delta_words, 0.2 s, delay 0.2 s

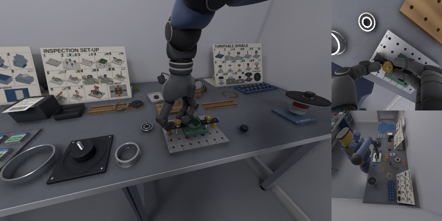R 39 257 297, 0 100 0, 75 0 67, 25, tips 0 -25 159, 15 23 160, -15 23 160. Base. Head -3 34. Camera 318, 0 56 83, 100 0 0

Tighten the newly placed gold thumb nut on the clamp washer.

R right 2 near 1 ccw 45 close 1i500500500m500500500
